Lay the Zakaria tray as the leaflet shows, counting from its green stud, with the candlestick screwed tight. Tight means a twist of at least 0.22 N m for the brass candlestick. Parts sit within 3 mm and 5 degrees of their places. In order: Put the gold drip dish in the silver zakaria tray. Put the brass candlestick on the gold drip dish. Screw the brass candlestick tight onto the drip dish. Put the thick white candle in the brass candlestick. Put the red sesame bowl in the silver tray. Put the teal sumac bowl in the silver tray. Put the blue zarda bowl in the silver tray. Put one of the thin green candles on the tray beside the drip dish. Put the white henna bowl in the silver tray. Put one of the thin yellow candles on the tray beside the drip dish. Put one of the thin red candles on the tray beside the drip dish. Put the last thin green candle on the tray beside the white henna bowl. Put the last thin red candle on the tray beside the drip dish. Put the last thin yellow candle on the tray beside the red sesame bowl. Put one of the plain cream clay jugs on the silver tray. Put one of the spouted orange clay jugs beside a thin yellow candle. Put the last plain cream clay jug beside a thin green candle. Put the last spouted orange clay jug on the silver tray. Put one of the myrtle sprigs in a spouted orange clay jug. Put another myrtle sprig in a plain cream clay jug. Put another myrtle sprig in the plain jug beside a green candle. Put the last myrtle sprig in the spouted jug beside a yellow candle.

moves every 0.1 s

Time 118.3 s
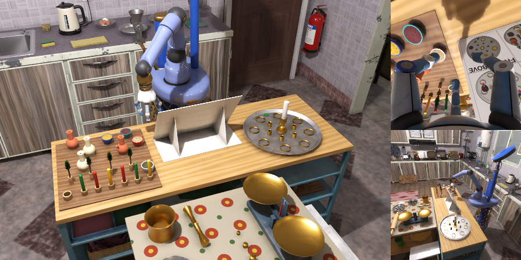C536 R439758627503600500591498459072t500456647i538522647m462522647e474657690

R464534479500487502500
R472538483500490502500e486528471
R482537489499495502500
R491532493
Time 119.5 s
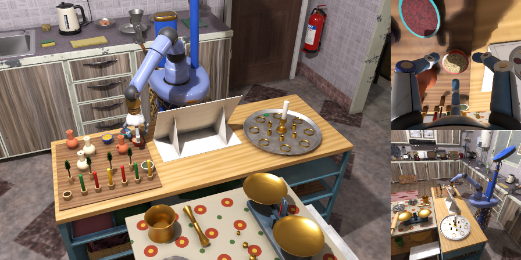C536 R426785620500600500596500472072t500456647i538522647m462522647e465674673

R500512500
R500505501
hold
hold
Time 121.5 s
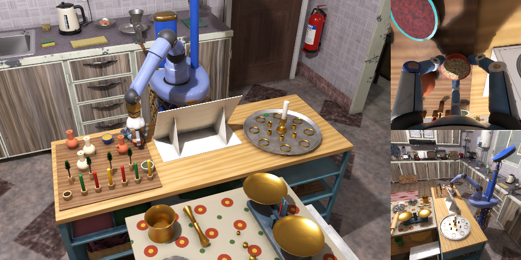C536 R426788620500600500596500473051t500467647i529517646m470517646e465676672

R500498500
R500492500m514492495
R501483500
R503472502
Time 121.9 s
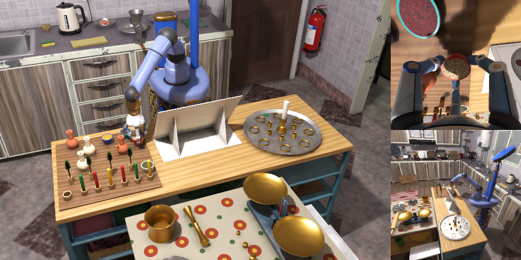C536 R426783620500600500596500473051t500467647i529517646m470517646e465674673

R506464504500501500500e510482514
R511457507e514477519
R518454510500502499500e515474525
R527457515500503499500
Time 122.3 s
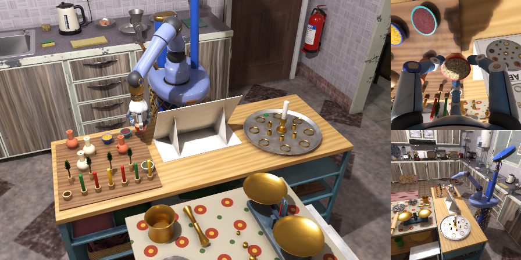C536 R432765623500600499596499471051t500467647i529517646m470517646e471664682

R534463519501504500500
R540472523501504500500
R544479525501504500500
R546486526501504500500
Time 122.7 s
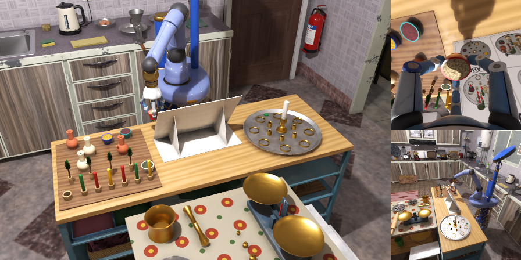C536 R449753633500600499594500465051t500467647i529517646m470517646e478653697

R548492527501504499500
R548497527502504499500
R547500527502504500500
R548502527501504500500
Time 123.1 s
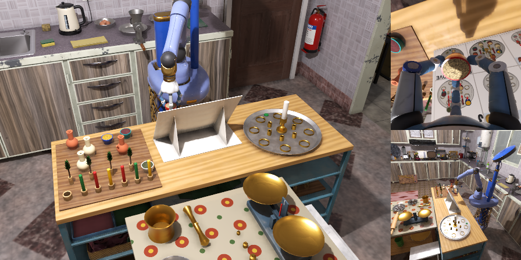C536 R470753644499600500591500459051t500467647i529517646m470517646e482647711

R549503527501504499500e506492524
R548504525501503499500
R549505524501504500500
R550505523500504500500i486493495
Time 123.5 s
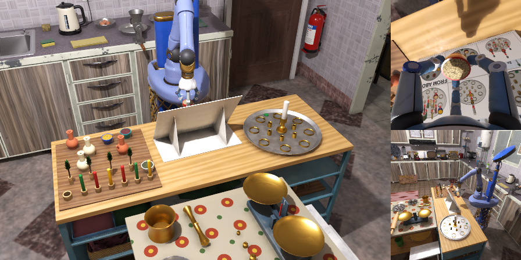C536 R492754655499600500589501454051t500467647i529516646m470517646e484644720

R549505522500504499500
R549506521501504499500
R550507520501504499500
R551507519500503499500
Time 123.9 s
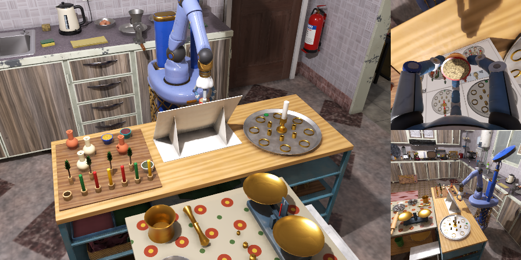C536 R513757664500600500586500449051t500467646i529517646m470517646e488644723

R551507518500503499500
R550507516500504499500
R551508515500504499500e528509502
R552508515501504499500
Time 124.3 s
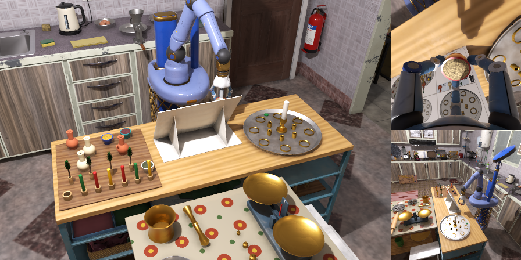C536 R536761671500600500583500444051t500468646i529517646m470517646e498647724

R552508513500504499500
R552509511500504499500
R552510511500504499500
R552510510500503499500
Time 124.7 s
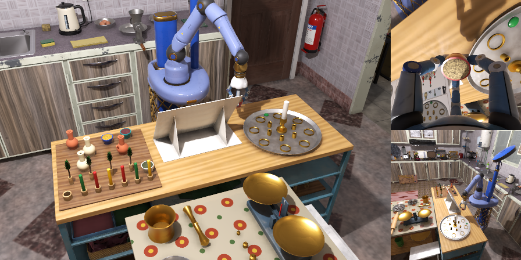C536 R558765676499600500579500439051t500468646i529517646m470517646e512653724

R553511509500504499500
R553511508500504499500
R552511507500504499500
R552512508500504499500e533529503
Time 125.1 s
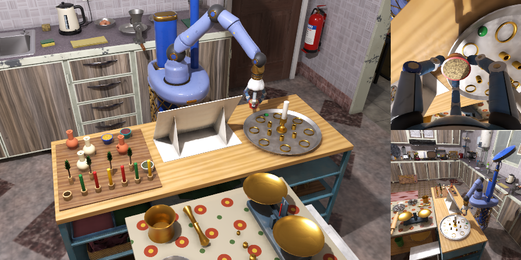C536 R581770680499600501575501434051t500468646i529517646m470517646e526663724

R552512508499503499500
R553513508499503499500
R551514507500504499500
R550516507500504499500i485494495m515493495
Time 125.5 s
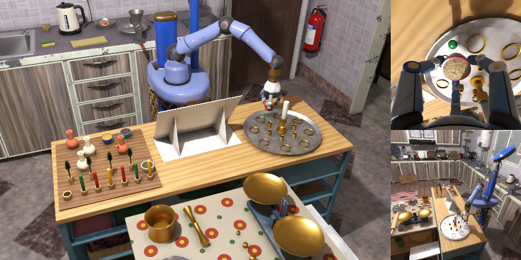C536 R604776684499600500571501430051t500468646i529517646m470517646e540678724

R544517506500503498500
R531519503500502498500
R518519500
R508513499
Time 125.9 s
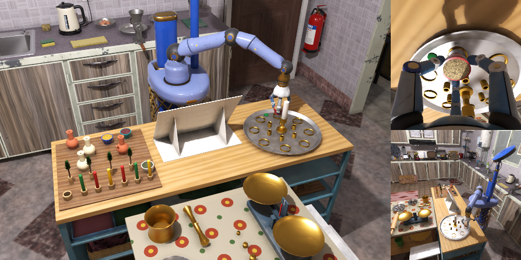C536 R616784685499600500569501428051t500468646i529517646m470517646e547694722

R502507499
R500502499
hold
hold
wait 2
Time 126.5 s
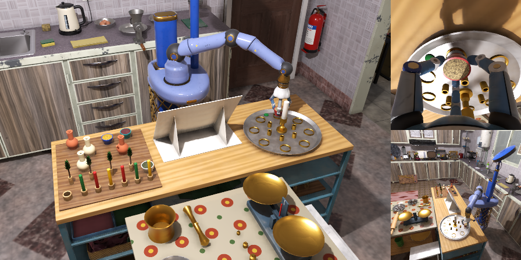C536 R616785685500600500570500428051t500468646i528517646m470517646e548695721

R500501500
R500503501
R500504501
R500504501
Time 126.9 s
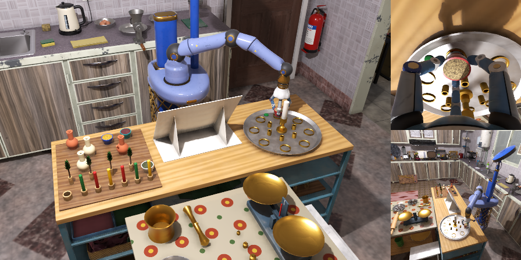C536 R616787685500600500570500428051t500468646i528517646m470517646e548695722

R500504500
R500504500
R499504500
R499503500
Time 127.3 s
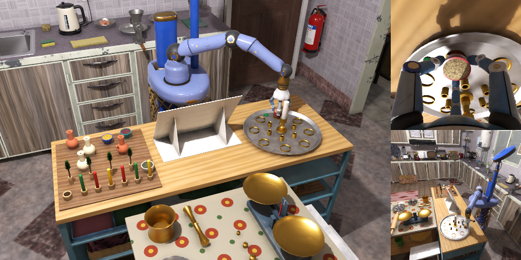C536 R616789685500600500570500428051t500468646i528517646m470517646e548696721

R500503500
R500504500
R500504500
R500499500
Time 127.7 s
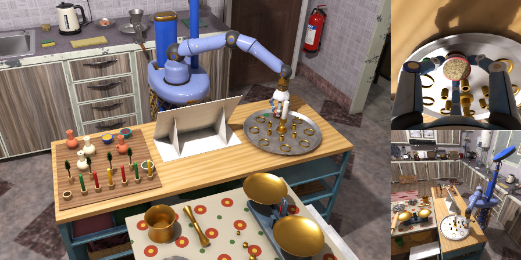C536 R616790686501600500570500428051t500468646i528517646m470517646e549697721

hold
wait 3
Rt500510497i485494495m515494495
Rt500507498i489496497m511496497
Rt500502499i497499499m503499499
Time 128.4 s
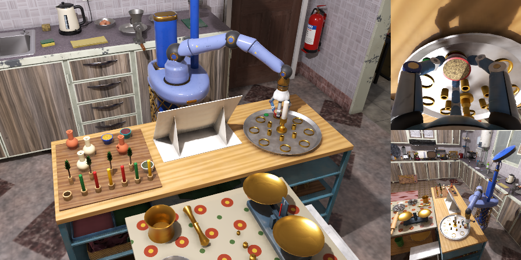C536 R616790686500600500570500428052t500468646i529517646m469518646e549697721

Rt500499500i501500500m499500500
R499498500t500498500i501500500m499500500
Rt500498500i501501500m499501500
R500498500t500498500i502501500m498501500
R500497500t500494500i506503500m495503500
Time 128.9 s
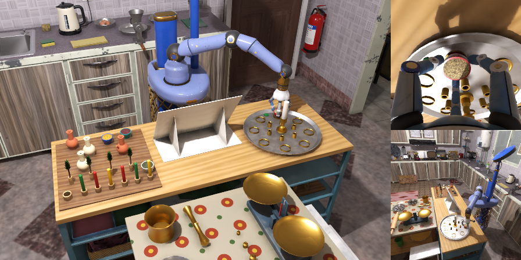C536 R616789686501600500570500428056t500465646i531518647m467519646e548697721

R500492500t500491500i507504500m493504500
R497486500m495503500
R487480499m498501500
R476477498500499500500
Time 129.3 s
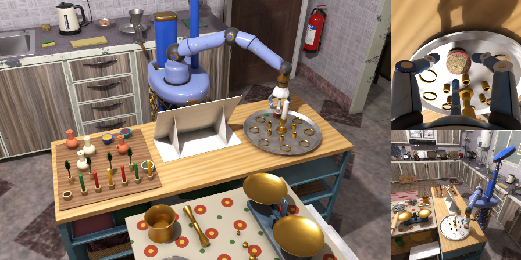C536 R614784685501600500569500428071t500457646i537522647m462522646e546691722

R462480497500497500500i501500500
R451486497500496501500
R446491497500496501500
R445494496500496501500
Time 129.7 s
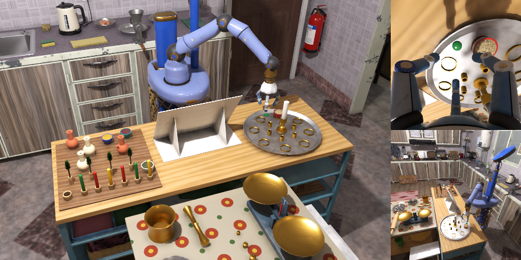C536 R595777684501600500573499432071t500456646i538522647m462522646e536673724

R445496496500496501500
R446497496501497501500
R445498496501497501500e474477500
R445499495500496501500
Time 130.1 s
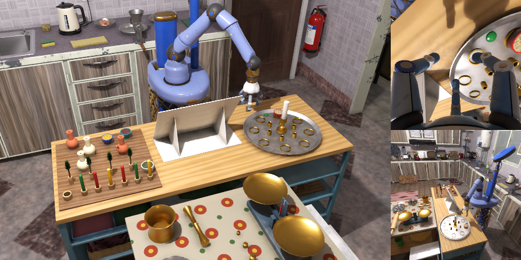C536 R571776682502600500577499436071t500456646i538522647m462522646e523660724

R446500495500496502500
R445500494500496502500
R445501493500496501500
R446501492500496501500
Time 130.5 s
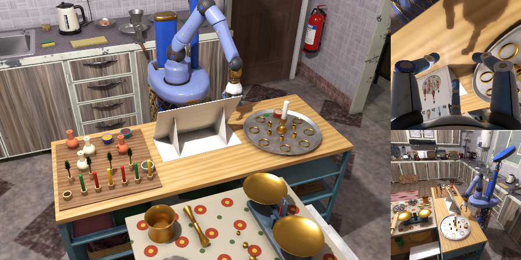C536 R548776680501600500580499441071t500456646i538522647m462522646e511653722

R446501490500496501500
R447500489500497501500
R447500488500497501500
R448501488501496501500
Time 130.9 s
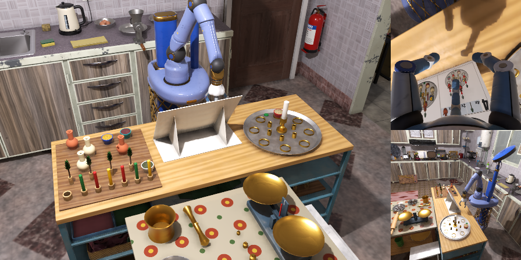C536 R524776676501600500584499445071t500456646i538522647m462522646e499648719

R447501487501496501500
R448501486500496501500
R448501485499496501500
R448501484500497501500
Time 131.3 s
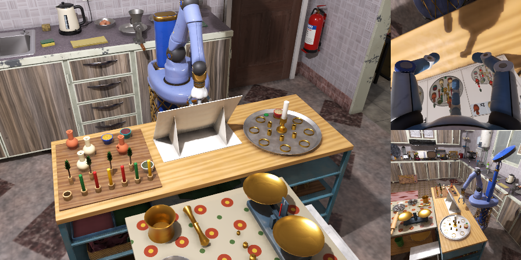C536 R501776670501600500587499451071t500456646i538522647m462522646e490646715

R448501484500497501500e487501489
R449500483500496501500e488502488
R449500483500496501500e487503485
R449501482499497501500
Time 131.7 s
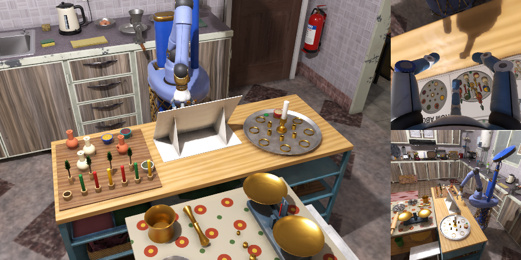C536 R479777663501600501590499456071t500456646i538522647m462522646e483647710

R448501481499497501500
R449501481500496501500
R449501481500496501500
R448501480499496501500
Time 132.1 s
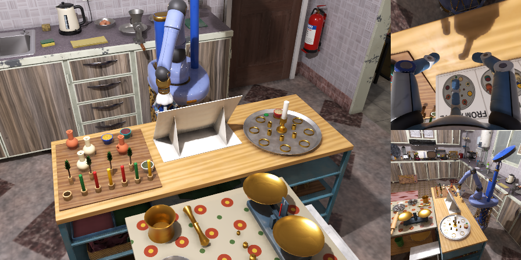C536 R456777655501600501592499461071t500456646i538522647m462522646e475650702

R449501480499496501500
R450500480500497501500
R450500480500497501500
R450501480499496501500
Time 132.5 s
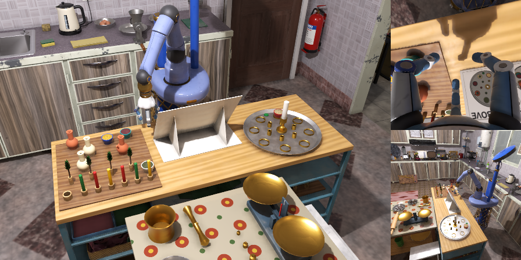C536 R434777647501600501594500466071t500456646i538522647m462522646e466655693

R450501480499496501500e478517481
R452501480499497500500e479518481
R460501483499497500500e480516485
R469502487499498501500e483513490
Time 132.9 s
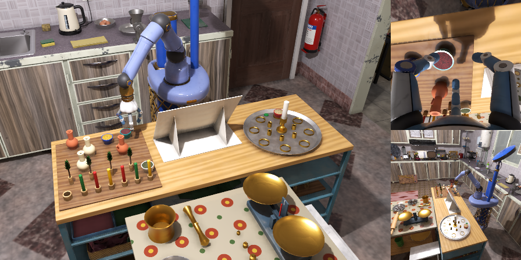C536 R414778639501600500596499471071t500456646i538522647m462522646e456663685

R480504492
R490506495500499501500
R497504498
hold
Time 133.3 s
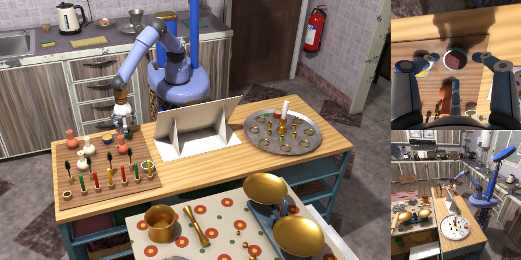C536 R408780636500600501596500473071t500456646i538522647m462522646e452666683

hold
R499511499499500500500
R497522499
R497521499
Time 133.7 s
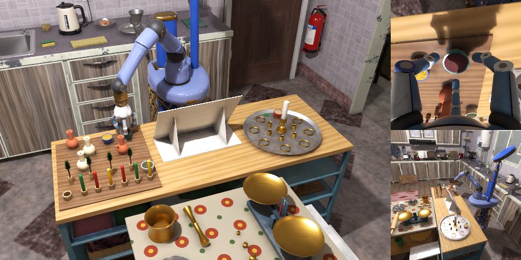C536 R407785636500600500596500473071t500456646i538522647m462522646e450668681

R499513499
R500506500
hold
hold
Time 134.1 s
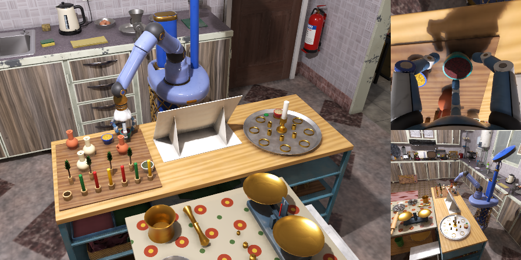C536 R407789636500600500596500473071t500456646i538522647m462522646e449670679

hold
Rt500505500i496498500m504498500
hold
Ri496498500m504498500
Rt500505500i496497500m504498500
